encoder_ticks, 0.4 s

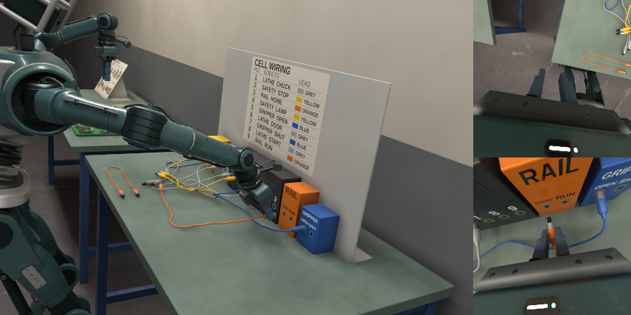R joints 92 59 -113 74 -97 37 23, 621 -436 57, 56 -1 -83, 0 -100 1, 14. L joints 150 76 -120 116 115 -110 40, 328 360 314, 0 0 -100, 0 -100 0, 28. Torso joints 410. Base. Camera -56 -1381 572, 48 83 -29, 88 -47 11
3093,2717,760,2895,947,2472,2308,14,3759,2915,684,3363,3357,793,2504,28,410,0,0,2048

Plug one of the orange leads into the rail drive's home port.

3076,2673,779,2822,993,2476,2258,0,3759,2915,684,3362,3357,793,2504,28,410,0,0,2048
